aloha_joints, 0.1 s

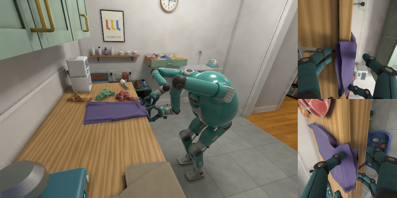R joints 111 52 -82 124 37 -89 -79, 566 -63 886, 77 0 -64, -64 0 -77, 50, tips 0 -13 147, 12 54 147, -12 54 147. L joints 137 20 -141 120 -161 105 162, 571 61 875, 100 0 -3, 3 0 100, 75, tips 0 47 145, 12 -46 147, -12 -46 146. Torso joints 371. Base. Camera 798 896 1433, -24 -86 -44, -97 25 3
[2.395, 0.345, -2.457, 2.099, -2.818, 1.835, 2.822, 0.60, 0.000, 0.047, 0.145, 0.012, -0.046, 0.147, -0.012, -0.046, 0.146, 1.934, 0.915, -1.428, 2.167, 0.647, -1.560, -1.385, 0.40, 0.000, -0.013, 0.147, 0.012, 0.054, 0.147, -0.012, 0.054, 0.147, 0.371, 0.000, 0.000, 0.000]

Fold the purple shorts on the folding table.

[2.396, 0.346, -2.457, 2.099, -2.819, 1.834, 2.822, 0.60, 0.000, 0.047, 0.145, 0.012, -0.046, 0.147, -0.012, -0.046, 0.146, 1.944, 0.917, -1.419, 2.159, 0.668, -1.556, -1.399, 0.37, 0.000, -0.009, 0.146, 0.012, 0.054, 0.147, -0.012, 0.054, 0.147, 0.371, 0.000, 0.000, 0.000]
